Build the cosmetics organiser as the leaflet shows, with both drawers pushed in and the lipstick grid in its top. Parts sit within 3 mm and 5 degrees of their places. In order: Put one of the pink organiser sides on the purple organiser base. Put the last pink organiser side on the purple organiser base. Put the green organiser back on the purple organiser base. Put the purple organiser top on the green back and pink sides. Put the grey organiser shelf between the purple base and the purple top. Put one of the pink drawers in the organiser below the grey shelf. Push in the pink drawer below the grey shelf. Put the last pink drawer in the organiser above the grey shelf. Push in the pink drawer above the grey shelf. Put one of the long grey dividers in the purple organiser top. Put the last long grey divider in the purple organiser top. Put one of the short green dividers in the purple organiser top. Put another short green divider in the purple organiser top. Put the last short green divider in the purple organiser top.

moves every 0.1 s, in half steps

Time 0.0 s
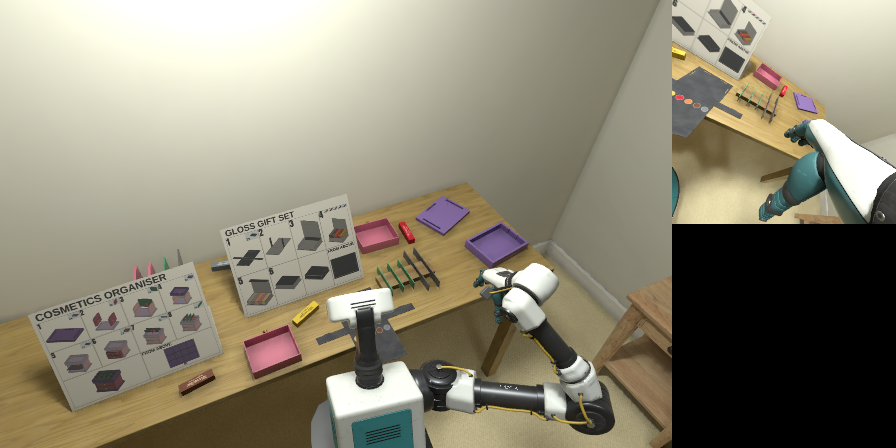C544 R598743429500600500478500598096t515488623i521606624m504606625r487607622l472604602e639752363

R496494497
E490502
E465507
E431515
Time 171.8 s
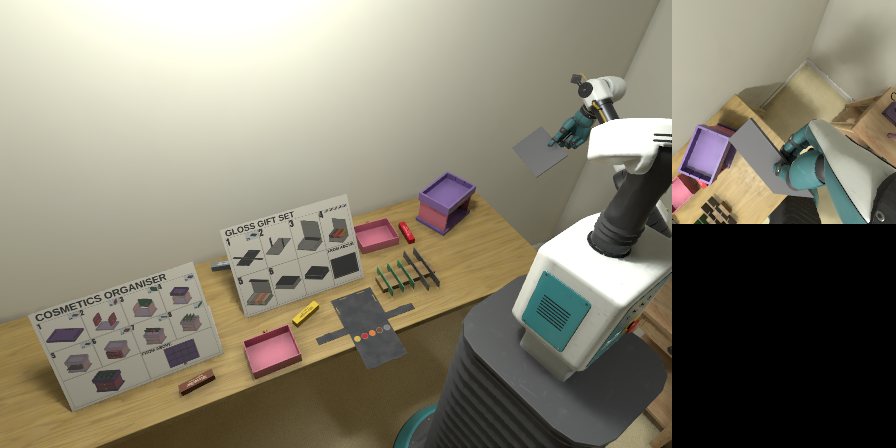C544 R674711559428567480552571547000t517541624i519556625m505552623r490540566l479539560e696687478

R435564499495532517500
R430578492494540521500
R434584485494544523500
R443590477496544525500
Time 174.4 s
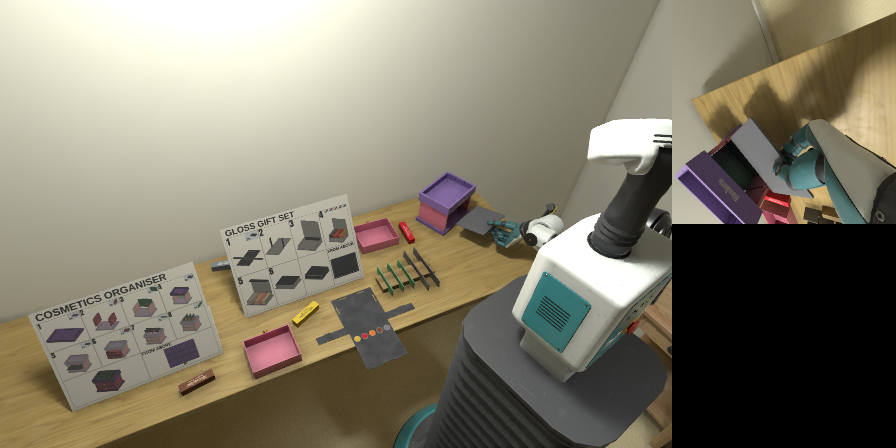C544 R636780538423512562521597508000t518541624i519556625m505552623r490540566l479539560e694729432

hold
R490498504499500494500
R483498509500500490500
R476500516500500488500
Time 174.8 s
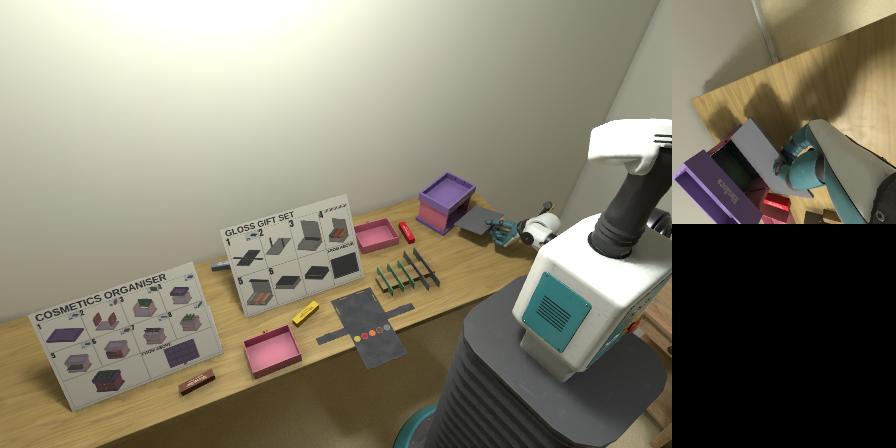C544 R634781539423515562525597508000t518541624i519556625m505552623r490540566l479539560e692731433

R475502519500500486500
R475500521500500490500
R478500516
R487498508
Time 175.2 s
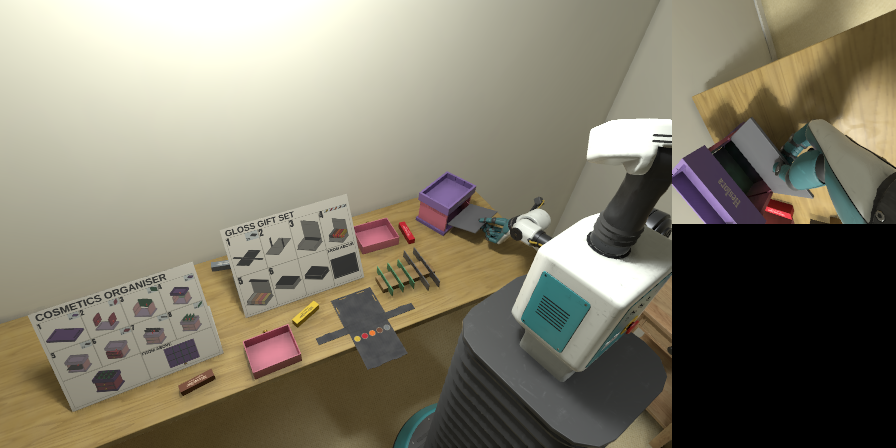C544 R630782543424520562531595508000t518541624i519556625m505552623r490540566l479539560e684734435

hold
hold
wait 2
R498496500
R496496503502502500500
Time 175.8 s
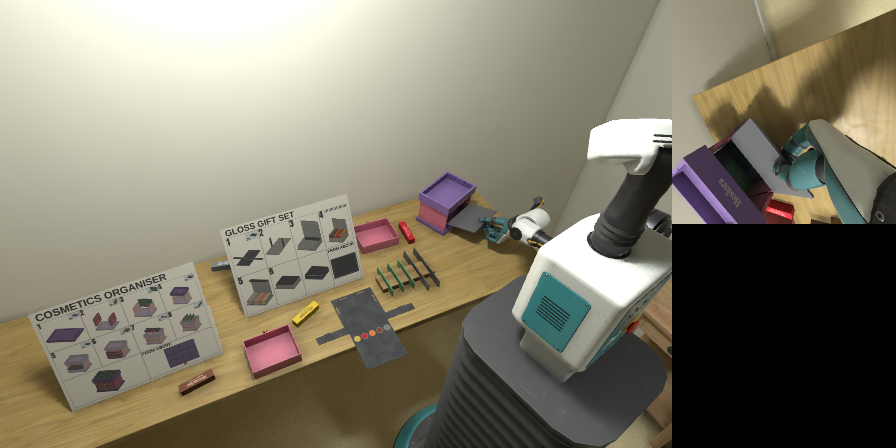C544 R629782543424520562531595508000t518541624i519556625m505552623r490540566l479539560e683734436

R496496503
hold
R498496500
R496498501
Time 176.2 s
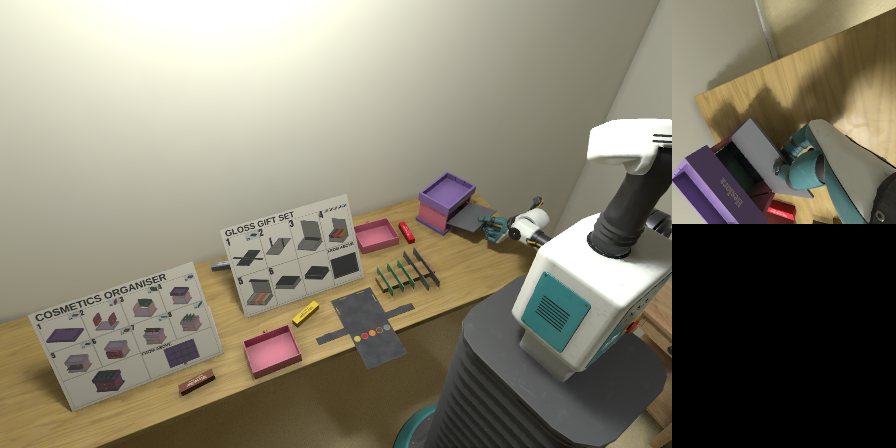C544 R629782544425519563531595508000t518541624i519556625m505552623r490540566l479539560e683735436

R494498503
R492496503
R494496503
R498496498
